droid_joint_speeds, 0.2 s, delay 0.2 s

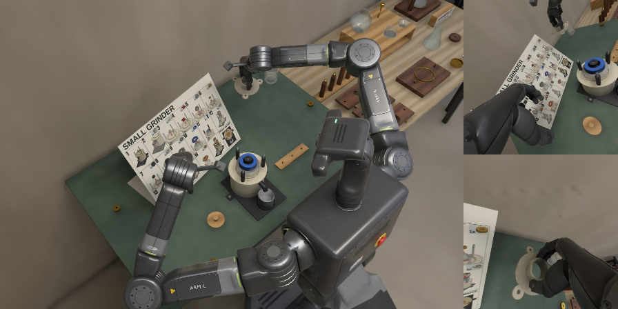R joints 125 30 -117 84 -101 74 -98, 624 -199 1017, 1 0 -100, 88 -47 1, 44, tips 15 16 125, 24 74 126, 6 75 126, -10 43 56, -22 42 51. L joints 76 59 -35 125 85 -95 28, 409 222 1052, 0 0 -100, -86 50 0, 68, tips 15 -5 124, 24 -88 125, 6 -88 125, -10 -40 66, -21 -39 60. Torso joints 230. Base. Camera -160 529 2078, 44 -37 -82, -65 -76 -1

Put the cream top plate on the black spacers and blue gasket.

[0.26, -0.22, 0.00, 0.56, 0.19, 0.29, 0.80, 0.69, 0.000, 0.000, 0.000, 0.000, 0.000, 0.000, 0.000, 0.000, 0.000, 0.000, 0.000, 0.000, 0.000, 0.000, 0.000, 0.03, -0.01, 0.01, -0.01, 0.01, -0.02, 0.01, 0.29, 0.000, 0.000, 0.000, 0.000, 0.000, 0.000, 0.000, 0.000, 0.000, 0.000, 0.000, 0.000, 0.000, 0.000, 0.000, -0.007, 0.000, 0.000, 0.00]
